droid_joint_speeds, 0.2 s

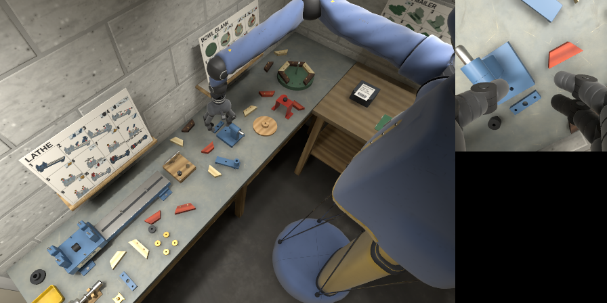R joints 93 6 -112 85 -69 5 112, 764 122 1015, 0 0 -100, 54 84 0, 52, tips 0 -38 176, 15 36 178, -15 36 178. Torso joints 905. Base. Camera 142 698 2106, 38 -38 -84, -71 -70 0

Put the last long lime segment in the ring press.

[-0.01, -0.02, 0.00, -0.04, 0.00, 0.01, -0.01, 0.66, 0.000, 0.000, 0.000, 0.000, 0.000, 0.000, 0.000, 0.000, 0.000, 0.000, 0.025, 0.023, 0.12]
